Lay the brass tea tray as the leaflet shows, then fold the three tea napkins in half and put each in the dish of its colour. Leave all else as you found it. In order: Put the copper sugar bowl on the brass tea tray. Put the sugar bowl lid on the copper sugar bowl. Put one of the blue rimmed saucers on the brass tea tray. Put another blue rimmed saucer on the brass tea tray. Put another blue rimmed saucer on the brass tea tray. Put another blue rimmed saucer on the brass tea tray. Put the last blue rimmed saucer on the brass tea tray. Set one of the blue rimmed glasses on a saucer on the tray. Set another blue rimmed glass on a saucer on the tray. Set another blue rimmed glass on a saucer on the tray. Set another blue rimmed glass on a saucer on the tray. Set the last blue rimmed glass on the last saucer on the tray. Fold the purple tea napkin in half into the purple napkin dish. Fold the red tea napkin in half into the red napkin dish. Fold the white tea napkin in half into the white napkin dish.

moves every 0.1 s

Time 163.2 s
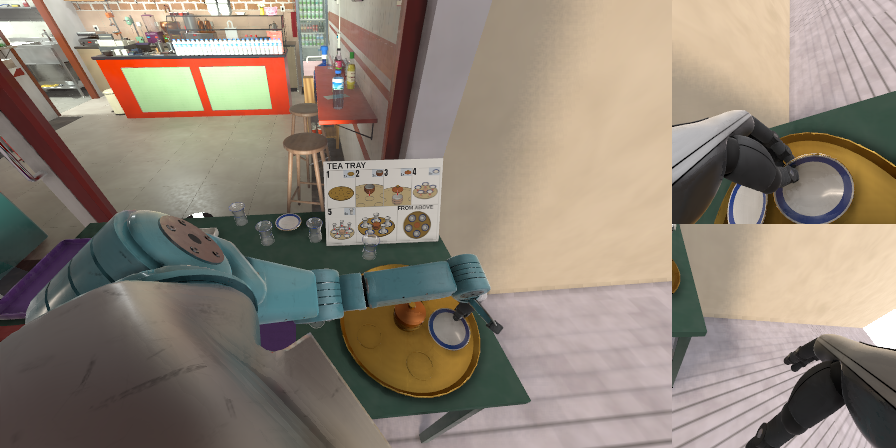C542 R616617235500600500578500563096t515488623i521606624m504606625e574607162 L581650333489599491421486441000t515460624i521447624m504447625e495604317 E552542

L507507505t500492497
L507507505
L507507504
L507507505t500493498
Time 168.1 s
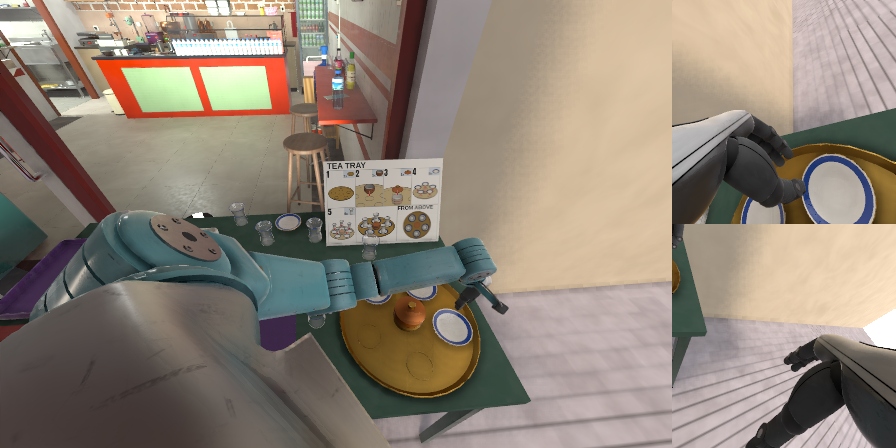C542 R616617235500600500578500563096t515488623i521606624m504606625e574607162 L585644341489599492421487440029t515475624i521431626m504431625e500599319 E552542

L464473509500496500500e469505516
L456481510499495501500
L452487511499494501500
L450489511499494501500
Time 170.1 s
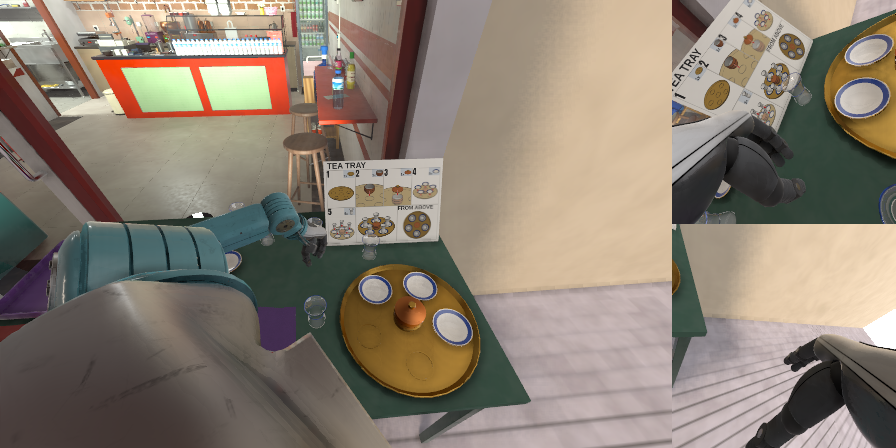C542 R616617235500600500578500563096t515488623i521606624m504606625e574607162 L484636368493599488450486415029t516475624i521431626m504431625e415584315 E552542

L451502516500495501500
L452501516500495501500
L451501515500494500500
L451502515500494500500
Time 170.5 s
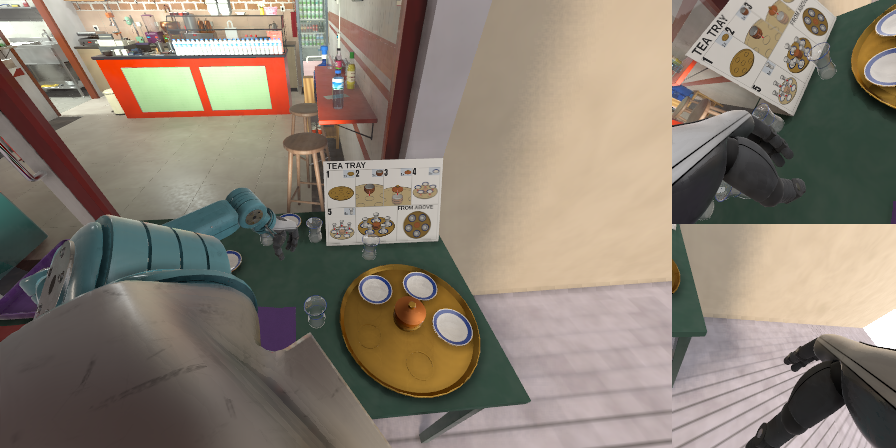C542 R616617235500600500578500563096t515488623i521606624m504606625e574607162 L464636374495599487456486411029t516475624i521431626m504431625e408581306 E552542

L450502515500495501500
L451502515500495501500
L451502516501495501500
L450503516500494500500e494492495
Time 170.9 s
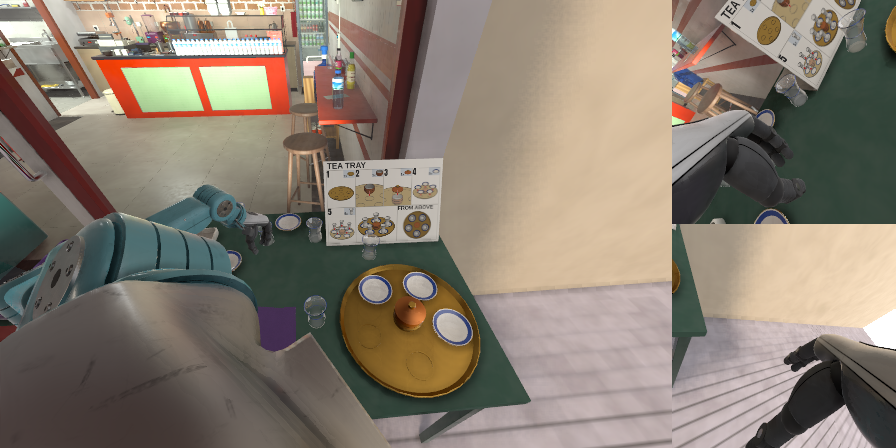C542 R616617235500600500578500563096t515488623i521606624m504606625e574607162 L443637380495599487463486408029t516475624i521431626m504431625e404579301 E552542

L451504516500495500500
L453507517500495501500
L458516518
L464523520501498500500
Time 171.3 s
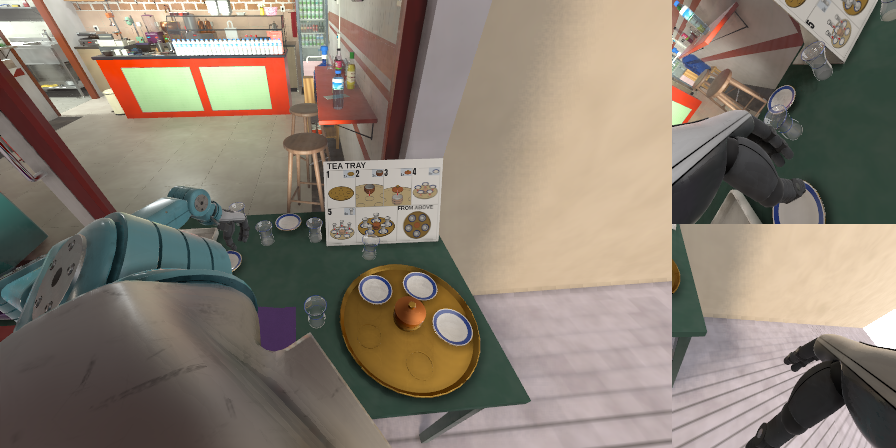C542 R616617235500600500578500563096t515488623i521606624m504606625e574607162 L425642387496599486468485406029t516475624i521431626m504431625e404577302 E552542

L472527519
L478527518
L482524515
L485520513
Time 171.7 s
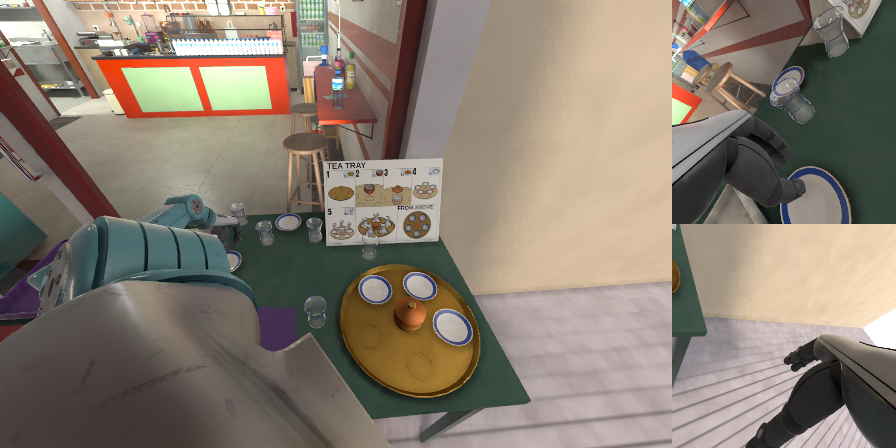C542 R616617235500600500578500563096t515488623i521606624m504606625e574607162 L415653394496599487469486406029t516475624i521431626m504431625e409580309 E552542

L489516511
L492512508
L495507504
hold
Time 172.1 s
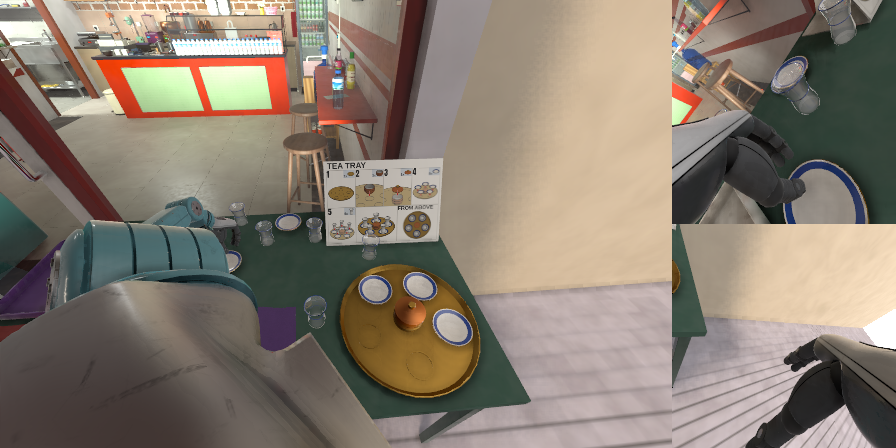C542 R616617235500600500578500563096t515488623i521606624m504606625e574607162 L412657397496599487469486406029t516475624i521431626m504431625e413582314 E552542

hold
hold
L500504500
L500509501
L500513501
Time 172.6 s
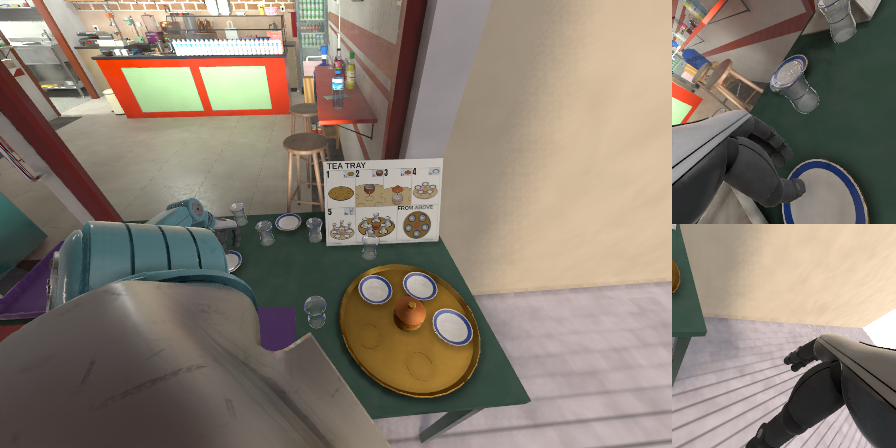C542 R616617235500600500578500563096t515488623i521606624m504606625e574607162 L412658397496599487469486406029t516475624i521431626m504431625e414583315 E552542

L501513501
L501513500
L500511500
L499509501
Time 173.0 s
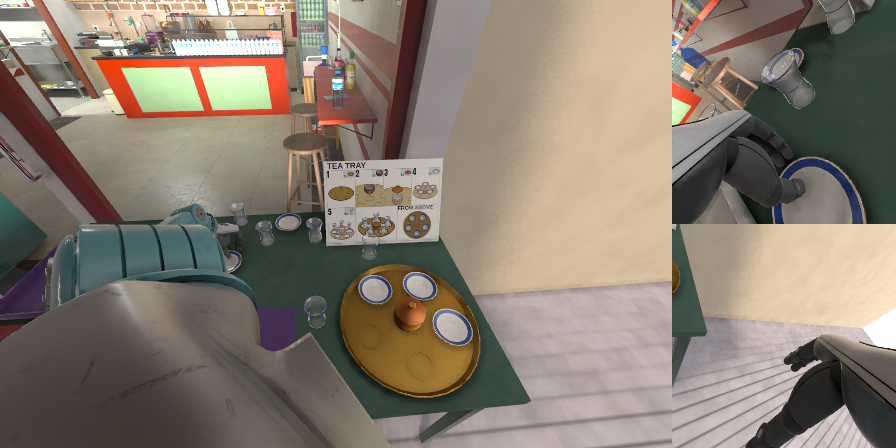C542 R616617235500600500578500563096t515488623i521606624m504606625e574607162 L413664397496599487469486406029t516475624i521431626m504431625e417585317 E552542

L499507501
L500504501
hold
hold
Lt500498500i500504500m500503500
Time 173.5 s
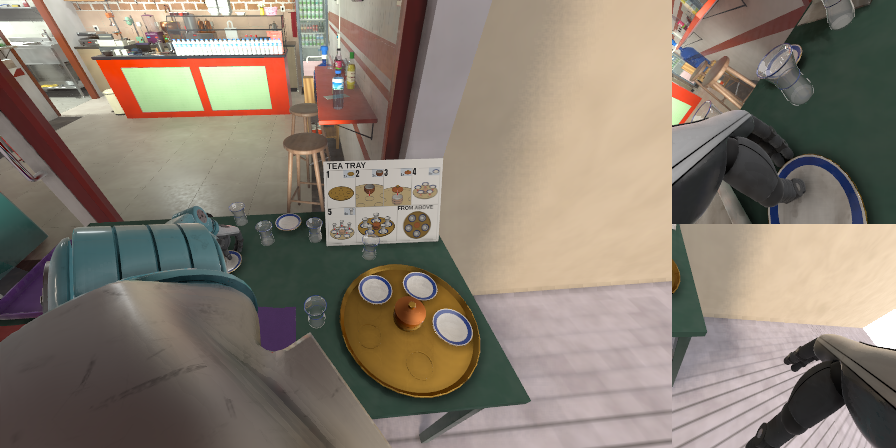C542 R616617235500600500578500563096t515488623i521606624m504606625e574607162 L412665398496599487469486406029t516475624i521432626m504431625e418586318 E552542

L500501500t500495500i500506500m500505500
Lm500505500
Lt499496500i500506500m500506500
Lt500495500i500506500m500506500
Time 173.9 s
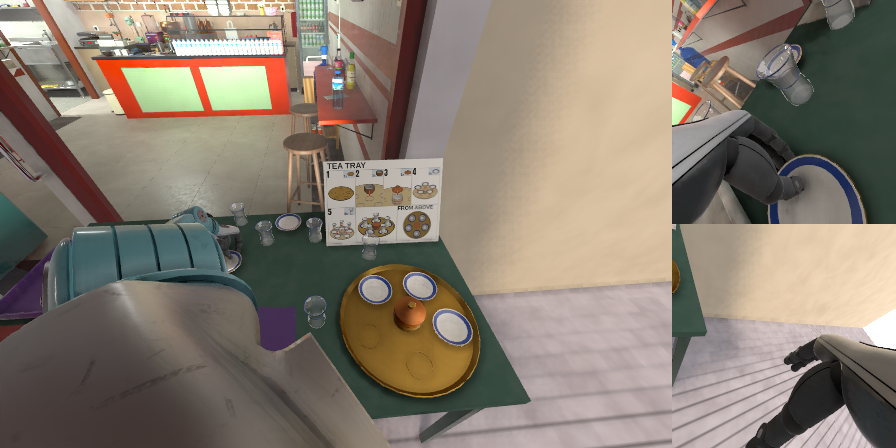C542 R616617235500600500578500563096t515488623i521606624m504606625e574607162 L412666398496599487469486406020t515472625i521438626m504437626e418586318 E552542

Li500506500m500506500
Lt500495500i500506500m500506500
Lt500494500i500507500m500506500
Lt500493499i500501499m500506499
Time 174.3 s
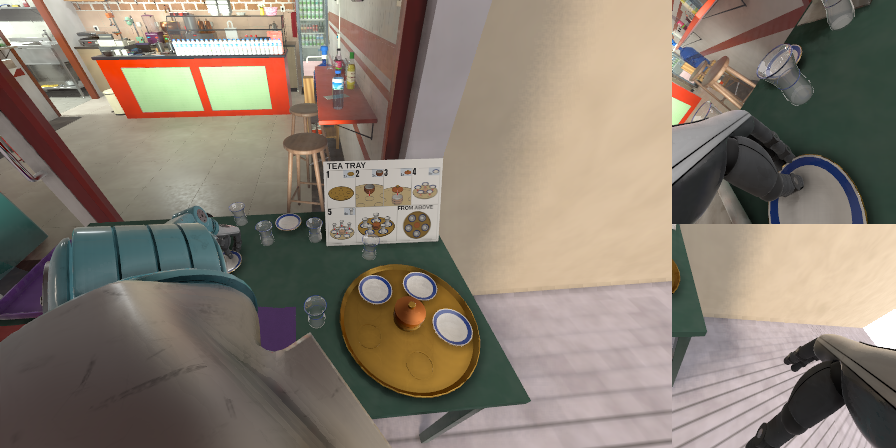C542 R616617235500600500578500563096t515488623i521606624m504606625e574607162 L412665398496599487469486406011t515470625i521443627m504443626e418586318 E552542

Lt500495499i500505499m500502499
Lt501489497i499508497m500503498
Lt501484495i499512496m500504497
Lt501482494i499513495m501506497
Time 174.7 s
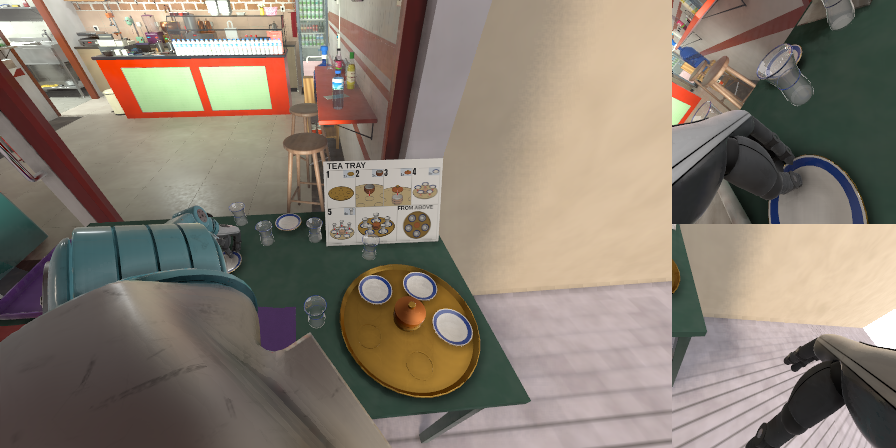C542 R616617235500600500578500563096t515488623i521606624m504606625e574607162 L412665398496599487469486406007t515467625i521445626m504445626e418586319 E552542

L499500499t502483494i499514494m501507497
L499498499
L500496500
L500494500
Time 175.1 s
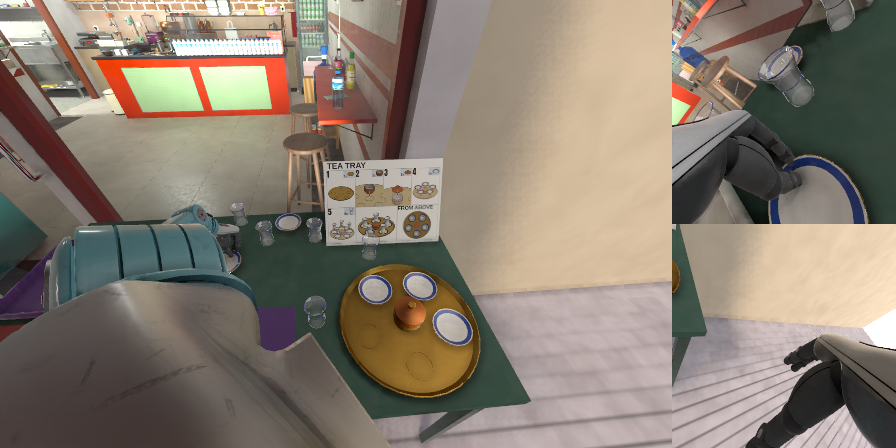C542 R616617235500600500578500563096t515488623i521606624m504606625e574607162 L412664397496599486469486406004t515466624i521447625m505447625e418585318 E552542

L499491499
L500489499
L500489499500500500500t502484495i499510497m500503499
L499489499
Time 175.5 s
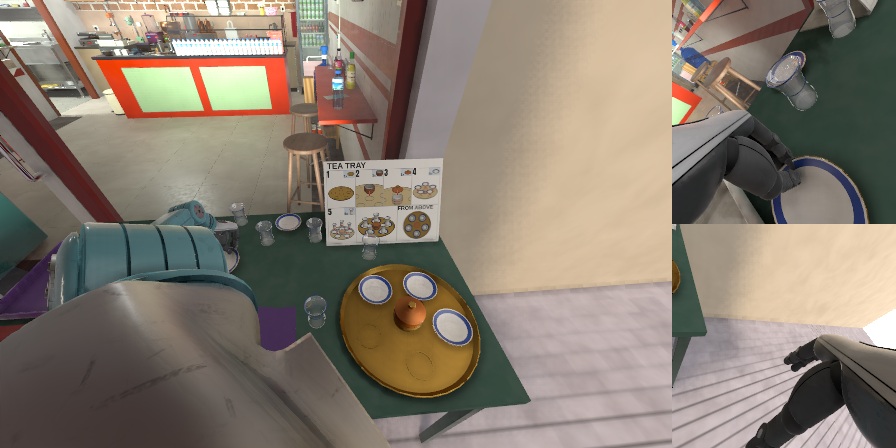C542 R616617235500600500578500563096t515488623i521606624m504606625e574607162 L412660397496599486469486406000t515463624i521449625m505448625e415584316 E552542

L499489497
L499490496m500505498
L499490495
L499490495
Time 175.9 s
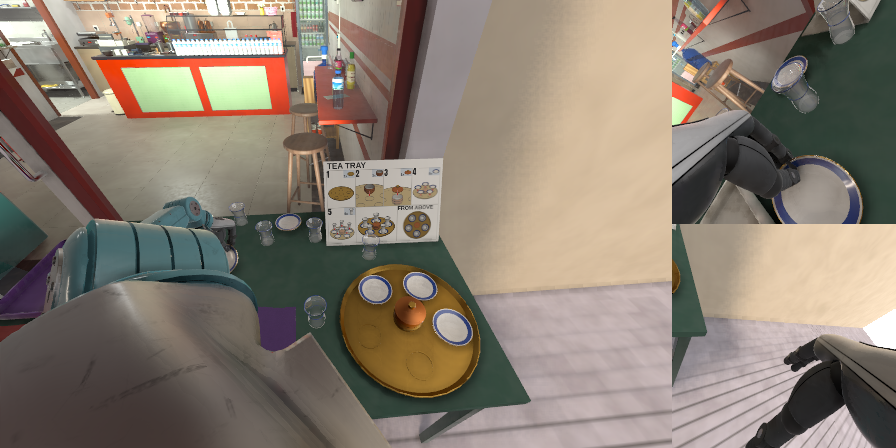C542 R616617235500600500578500563096t515488623i521606624m504606625e574607162 L412655395495599487469486406000t515463624i521450625m504449624e412582313 E552542

L498490495
L498490495
L498490495e491492493
L498490495
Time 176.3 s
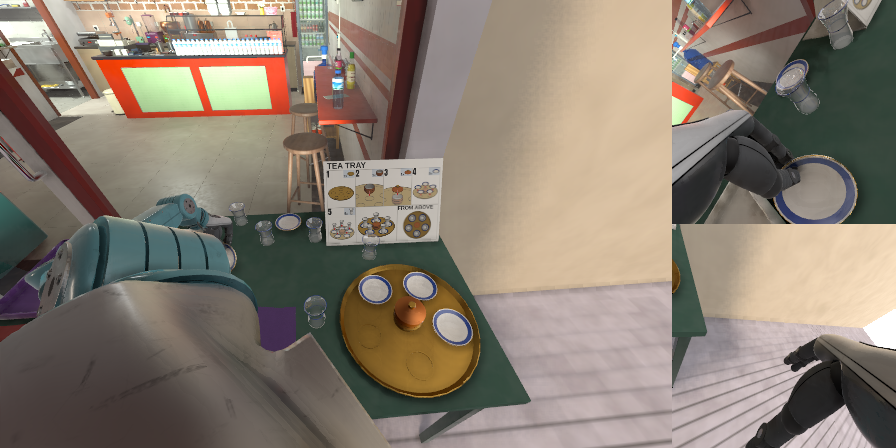C542 R616617235500600500578500563096t515488623i521606624m504606625e574607162 L411651393496599487469486406000t516463624i521450625m504450624e408579310 E552542

L498490496t501485495i499509496
L499489496
L499490497
L500491498
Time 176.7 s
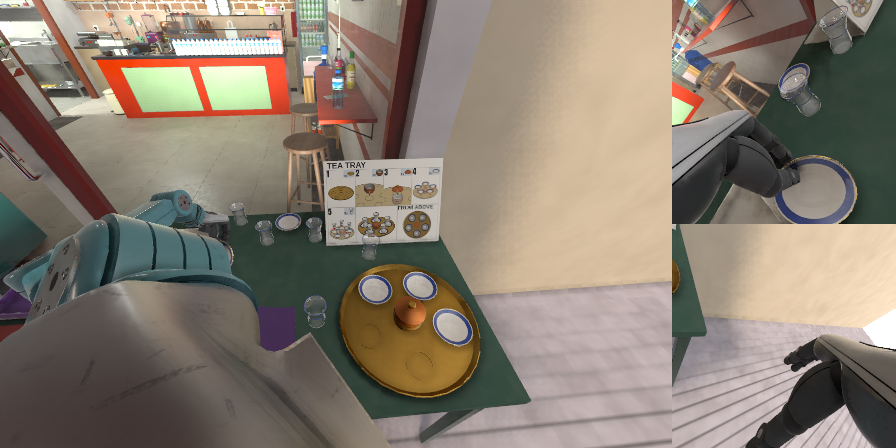C542 R616617235500600500578500563096t515488623i521606624m504606625e574607162 L410647392496599487469486406000t515463624i520451625m504450624e406577307 E552542

L500494499
L500497500
hold
hold
L504498499
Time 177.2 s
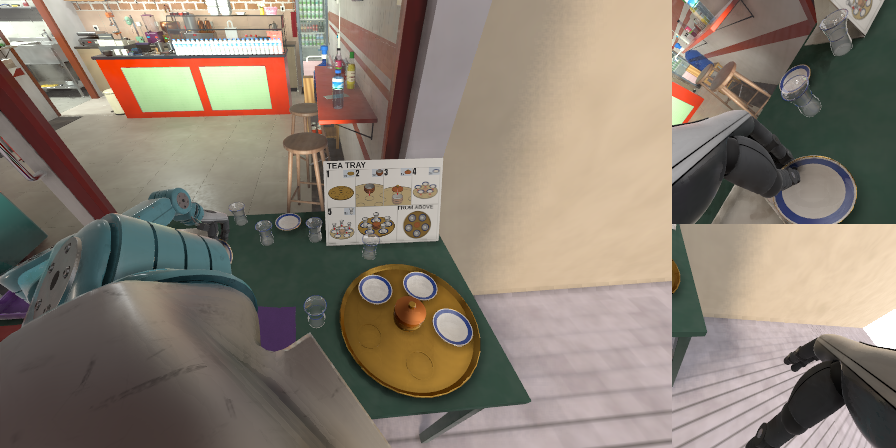C542 R616617234500600500578500563096t515488623i521606624m504606625e574607162 L410646391496599487469486406000t515463624i520451625m504450624e405576307 E552542

L508497497500501500500
L511496495500502500500
L513495495500503500500
L516494494500504500500
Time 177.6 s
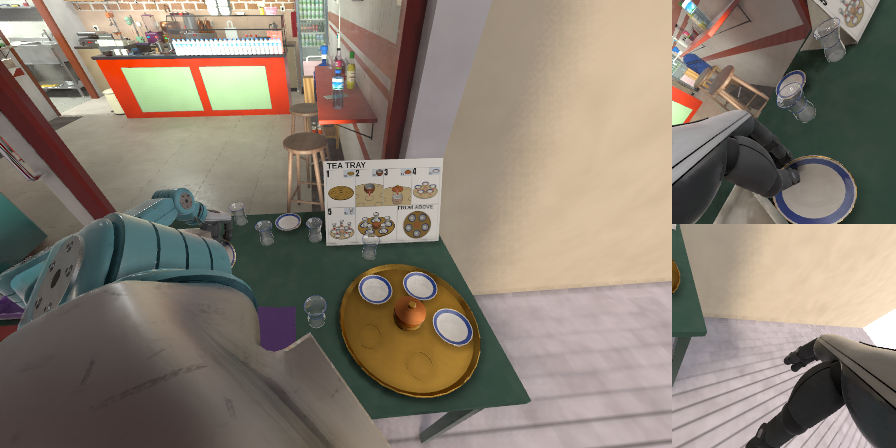C542 R616617234500600500578500563096t515488623i521606624m504606625e574607162 L415644390495599487466486407000t515463624i520451625m504450624e404576305 E552542

L519493493500504500500
L522492491499505500500
L525491491499505500500e500503494
L528491490500506500500e503508493
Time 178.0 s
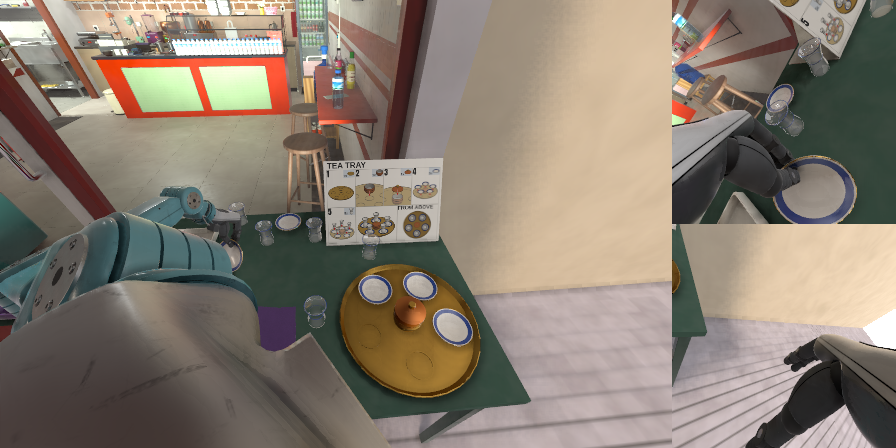C542 R616617235500600500578500563096t515488623i521606624m504606625e574607162 L423641387494599487460486409000t515463624i520451625m504450624e404576303 E552542

L530491490500506499500e502507494
L533491490500507499500
L535493490500508500500
L536494490500508500500
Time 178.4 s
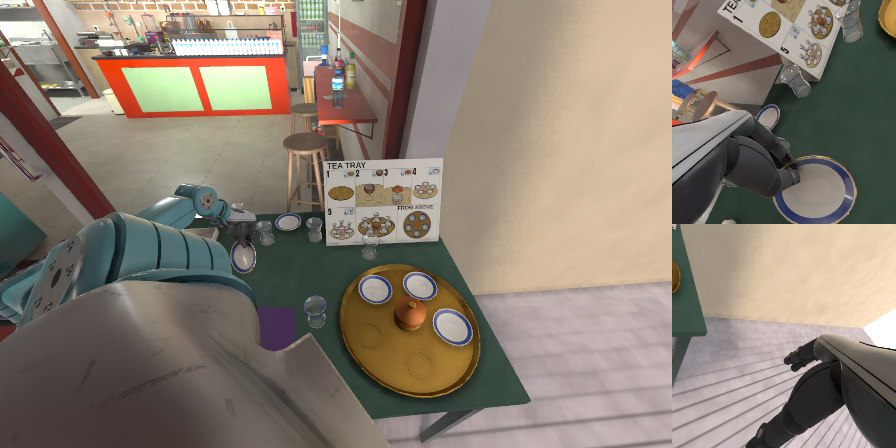C542 R616617235500600500578500563096t515488623i521606624m504606625e574607162 L437638383493599488451486414000t515463624i520451625m504450624e404578301 E552542

L536495491499508500500
L537496492499508500500
L538497493500508500500
L538497492500509499500t502485495i500508497m500502499
